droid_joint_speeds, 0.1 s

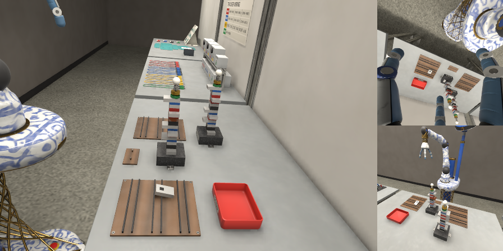R joints -29 -17 -51 89 -13 102 -114, 285 -194 460, 0 0 -100, 0 100 0, 142, tips 0 -82 147, 71 41 147, -71 41 147. Torso joints 581. Base. Camera 614 -705 513, 5 90 -43, 99 0 10

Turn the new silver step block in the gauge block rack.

[0.00, 0.00, 0.00, 0.00, 0.00, 0.00, 0.00, 0.00, 0.000, 0.000, 0.000, 0.000, 0.000, 0.000, 0.000, 0.000, 0.000, 0.000, 0.197, -0.065, 0.13]
